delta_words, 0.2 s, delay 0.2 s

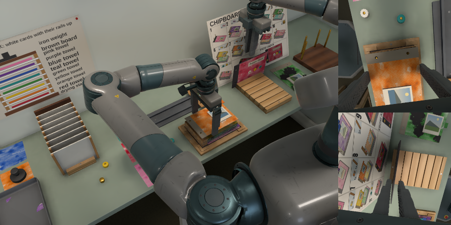R 281 787 1059, 0 100 0, 51 0 -86, 16. L 74 890 775, 0 100 0, -51 0 86, 119. Camera 966, -5 73 68, 100 7 0

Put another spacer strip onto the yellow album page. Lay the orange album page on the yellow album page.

R right 1 down 1 L right 1 down 15 tipaway 0 close 6
